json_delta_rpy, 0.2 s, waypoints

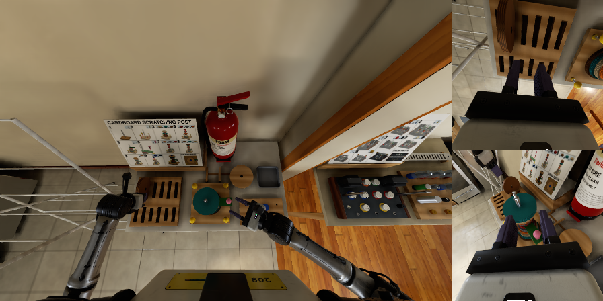R 225 -39 282, 43 85 -29, 89 -45 1, 42. L 264 394 194, 23 7 -97, -5 -100 -8, 28. Base. Head 0 69. Camera 216 0 913, 36 0 -93, 0 -100 0

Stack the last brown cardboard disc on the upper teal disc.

{"right": {"position": {"x": 0.3, "y": -1.4, "z": 0.5}}, "left": {"position": {"x": 29.9, "y": 60.0, "z": -40.0}, "rotation": {"roll": -4.4, "pitch": 3.3, "yaw": 3.1}}, "head": {"pan": 0.3, "tilt": 0.0}}
